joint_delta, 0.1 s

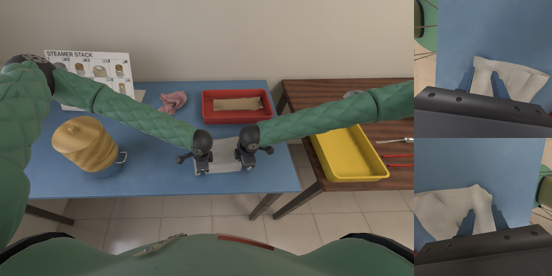R joints 80 45 -121 126 59 -65 -6, 500 -155 23, -1 0 -100, -99 -12 1, 38. L joints 78 29 -120 123 60 -67 21, 482 22 18, 0 0 -100, 99 13 0, 38. Torso joints 806. Base. Head 0 55. Camera 136 -2 754, 57 0 -82, 0 -100 0

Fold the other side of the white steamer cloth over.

R495495500494493504500500 L501496494496498506503500 B500500500
